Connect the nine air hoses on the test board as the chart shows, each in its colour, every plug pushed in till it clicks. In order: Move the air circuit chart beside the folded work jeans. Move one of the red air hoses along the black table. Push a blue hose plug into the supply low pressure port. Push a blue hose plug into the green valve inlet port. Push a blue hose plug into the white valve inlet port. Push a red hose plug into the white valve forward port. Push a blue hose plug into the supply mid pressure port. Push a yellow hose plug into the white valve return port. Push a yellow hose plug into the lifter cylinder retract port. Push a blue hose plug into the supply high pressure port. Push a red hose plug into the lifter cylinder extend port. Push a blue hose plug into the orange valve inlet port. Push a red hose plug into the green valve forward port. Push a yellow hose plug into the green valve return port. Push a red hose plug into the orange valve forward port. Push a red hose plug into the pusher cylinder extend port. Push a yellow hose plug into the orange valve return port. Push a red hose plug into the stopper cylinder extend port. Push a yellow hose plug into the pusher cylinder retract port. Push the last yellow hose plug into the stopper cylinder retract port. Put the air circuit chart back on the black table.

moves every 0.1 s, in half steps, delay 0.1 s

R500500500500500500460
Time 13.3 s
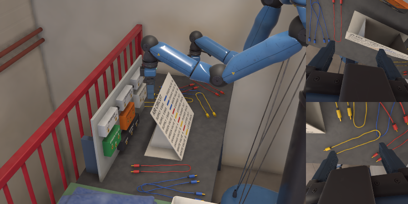C531 R556738718500600500504500600094e616695668 L493697599500600500504500600094e563663571

R496496502503502503460
R489492505506504508460
R477482508511508517500
R464468513519512525460
R455450512524516536460 L502498499
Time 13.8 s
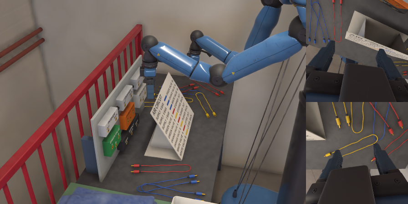C531 R552735719491599507509494599064e617695667 L492697599500600500504500600094e563663571

R449434508526520546471
R447416503526520552500
R452400499523520553500
R458390494519518555500
R464388487517514556500
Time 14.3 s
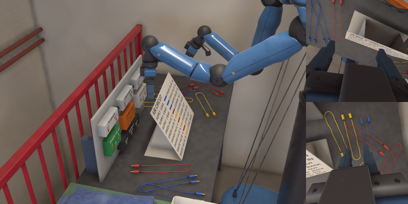C531 R538713720453582533533482593028e625697660 L493697599500600500504500600094e563663571

R473386481514512555500
R482384477510510554500
R490390476508508551500
R496400476506506545500
R498422479504502535500
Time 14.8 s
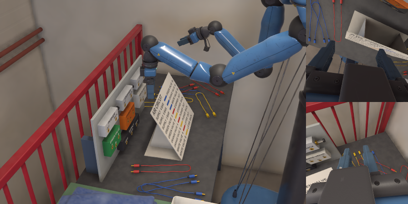C531 R533682715425547546549493587028e634698653 L493697599500600500504500600094e563663571

R498446486503500523500
R501470491501500513500
hold
hold
hold
hold
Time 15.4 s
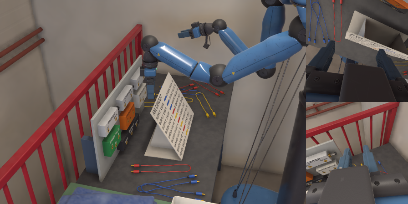C531 R533672712419534547550500587028e637698651 L493697599500600500504500600094e563663571

B502503496
B508512487
B516523475
B523532465
B528538458
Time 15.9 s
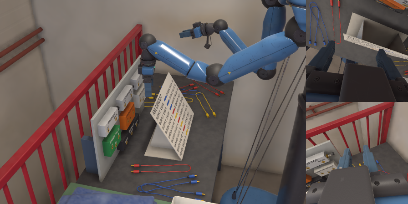C531 R536672713421534551555501584028e636698647 L489696602499600499509501600094e559663570

B531541454
B530540454
B526536459
B521529467
B514519477
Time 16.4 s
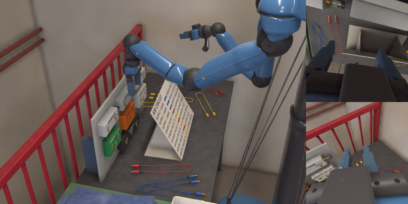C531 R536672708431534563567500574028e627698629 L472697607500600500525500597094e538663566

B506508489
hold
hold
hold
hold
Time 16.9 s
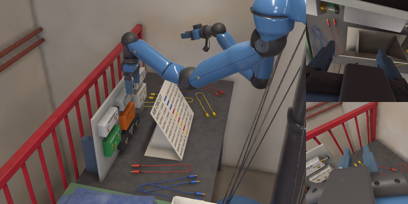C531 R538672710433534565570500572028e624698625 L472696610500600500528500596094e533663566

hold
R496498498 L499506498503494498460
R498496501 L505512504505486494460
L514516509508476491460
R504498502 L520520513512468486500
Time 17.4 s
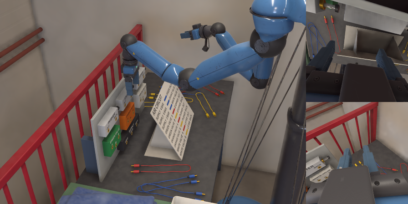C531 R537671709433534565570500572028e624698625 L472698610503600503521497598093e533663565

L524528515514456479460
L525532516515448474460
L528532517515444471470
L529526518513442468500
L530522517511444464500
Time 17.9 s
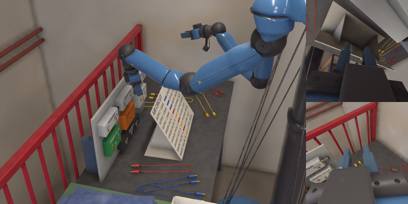C531 R538671710433534565570500572028e624698625 L479706615520596521473484595028e534666561

L530516517511444462500
L528512517509444458500
L526510515505446456500
L525506516503448455500
L523502518502450453500
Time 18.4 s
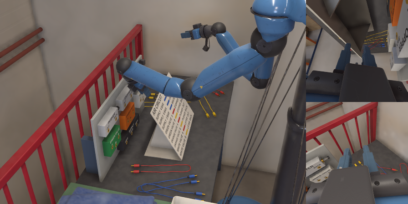C531 R538671710433534565570500572028e624698625 L486710620537582544425499566028e534670556

L523500518501450452500
L523498518500452450500
L522500519498458451500
L522504523499464456500
L524512532500474467500
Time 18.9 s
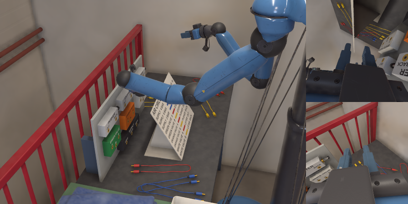C531 R538671710433534565570500572028e624698625 L492711625547562563412538529028e536673552

L527522535500486480500
L523522528498494491500
L516514518
L507506510
hold
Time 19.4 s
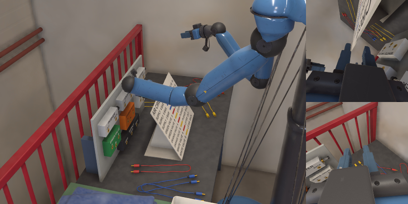C531 R538672710433534565570500572028e624698625 L498715632549556567416550520028e539675554

hold
hold
hold
hold
R501498502
hold
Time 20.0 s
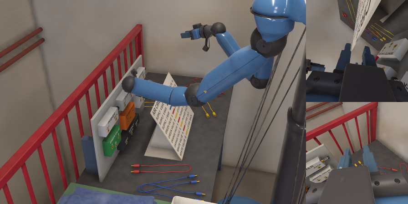C531 R538671710433534565570500572028e624698625 L498715632548556567415550520028e539675554

hold
R502500499
hold
L508504507
L517514520503502500500
L527524532
L534530542500502500500
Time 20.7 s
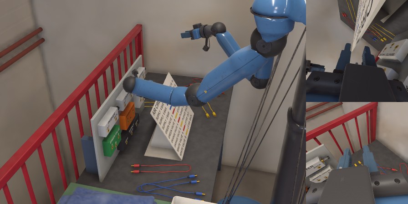C531 R538671710433534565570500572028e624698625 L500717634549556567416549521028e540675554

L533530540
L528526534
L522520523
L515512514
L509508508500500500472
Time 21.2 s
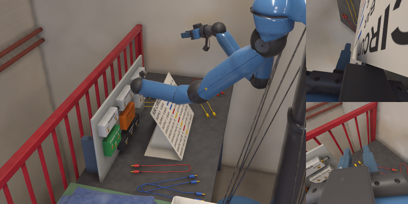C531 R538671710433534565570500572028e624698625 L507724644550555567416549522028e542675559

hold
hold
hold
hold
hold
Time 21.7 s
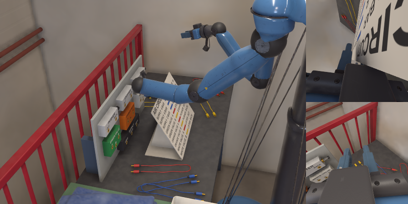C531 R538671709433534565570500572028e624698625 L508724645549557566415549521017e542674560

hold
hold
L503498500
L501486502
L505468496
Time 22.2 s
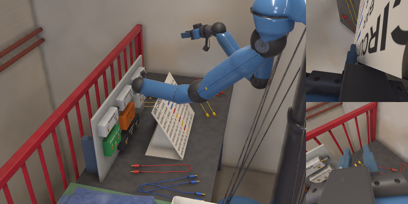C531 R538671710433534565570500572028e624698625 L508724645550556566416549521007e542675560

L512452483
L527452459
L548464434
L554474416502498499500
L546478405502494499500
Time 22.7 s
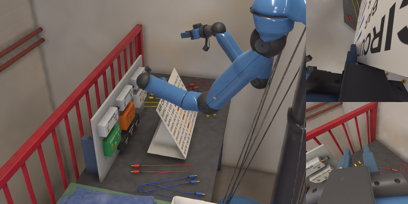C531 R538671710432534565570500572028e624698626 L516714634548557567415548521007e551684552

L530478400502490496500
L511476399502484496500
L494470396500480497500
L484462396502476499500
L476462395502472499500
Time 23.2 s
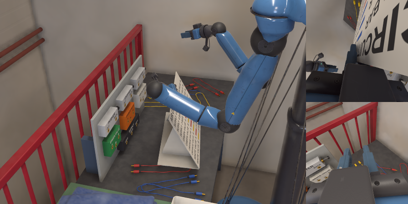C531 R538671710432534565570500572028e624698625 L520707607538556574413549508007e568694535

L470468395502468499500
L465472394502466499500
L458474394503464500500
L454474392504464502500
L451478389504464502500
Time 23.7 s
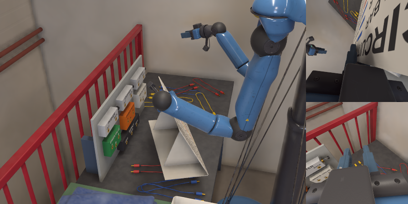C531 R538671710432534565570500572028e624698625 L511699577512555583415548481007e577697525

L454482387501464502500
L462488386500466500500
L467494387502468499500
L469496386502468499500
L469500383500468500500
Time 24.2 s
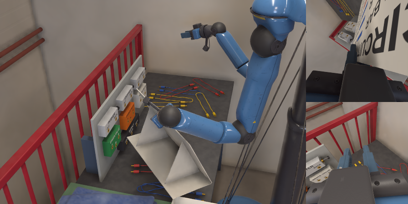C531 R538671710432534565570500572028e624698625 L501695546485554583424548455007e579697521

L470502380500468500500
L470502380502466499500
L469500383502466499500
L465500384499470498500
L458498384499472498500
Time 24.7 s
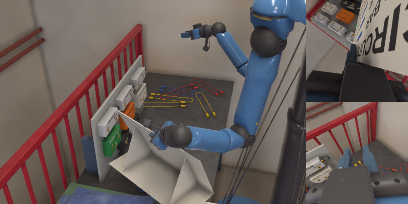C531 R538671710432534565570500572028e624698625 L494695514461554575442548435007e577696514

L453500388499472496500
L451506392501474494500
L438506399499478496500
L420504410500480497500
L407502423500480500500
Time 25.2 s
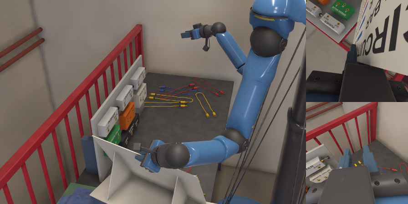C531 R538671710432534565570500572028e624698625 L480697486447556564459550423007e567691501

L397502433500478500500
L394502450499480498500
L395504474499482498500
L405506494500484500500
L419508506500486500500
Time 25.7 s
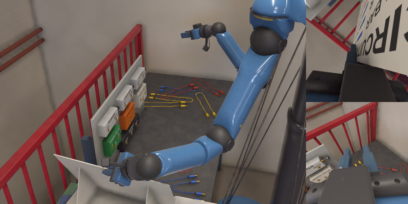C531 R538671709433534565570500572028e624698625 L452698473437556554473550418007e552682491

L440516507500490500500
L465526504500494500500
L483532500500496500500
L494528499
L499520498501498502500
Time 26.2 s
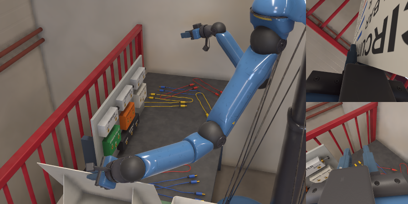C531 R538671710433534565570500572028e624698625 L441704474434557550479550416007e545677491

L500510500
L498506501
hold
hold
L498508501500498503521
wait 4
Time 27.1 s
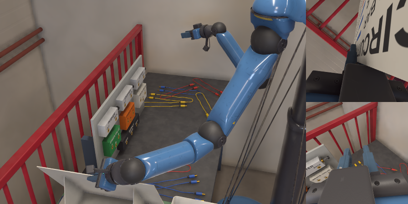C531 R538671710432534565570500572028e624698625 L441706474434556550479550416011e545677491

hold
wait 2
L500506500
L503504498
L511500494
L522492489
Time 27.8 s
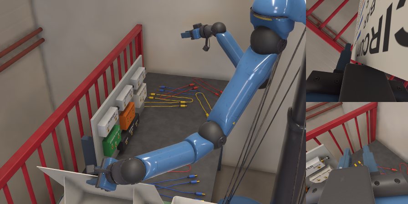C531 R538671710433534565570500572028e624698625 L441705473434556549480550416028e545678491

L532480479
L539470468
L543468465
L541466469
L530474477
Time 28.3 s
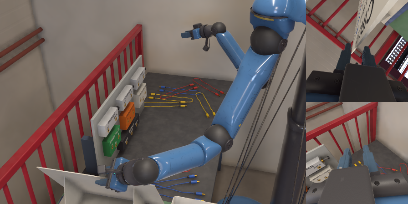C531 R538671710432534565570500572028e624698626 L451699466433556549480550416028e550680489

L513488490
hold
hold
hold
hold
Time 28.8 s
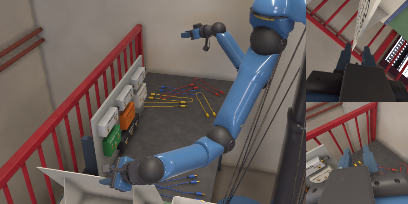C531 R538671710433534565570500572028e624698625 L454697464433556549479550416028e552680488

hold
L503498500
hold
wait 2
R490510493496498501500 L495486504498506501500
R478520484490496503500 L490470510497510502500
